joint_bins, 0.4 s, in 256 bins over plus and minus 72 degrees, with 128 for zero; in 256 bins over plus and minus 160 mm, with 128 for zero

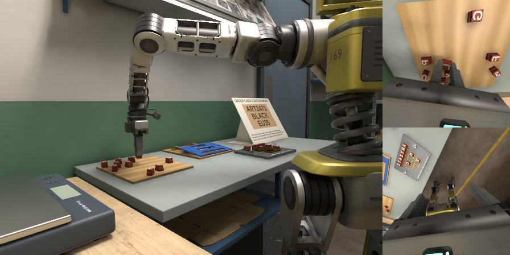R joints 107 35 -72 102 -69 113 -106, 382 -129 374, 0 0 -100, 0 -100 0, 110. L joints 47 101 -81 84 -77 58 -81, 249 622 56, 0 0 -100, -87 -49 -1, 19. Torso joints 481. Base. Camera -623 392 227, 99 4 -9, 4 -100 -2

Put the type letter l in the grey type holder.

128 128 128 128 128 128 128 255 139 126 132 153 110 139 163 23 129 128 128 128
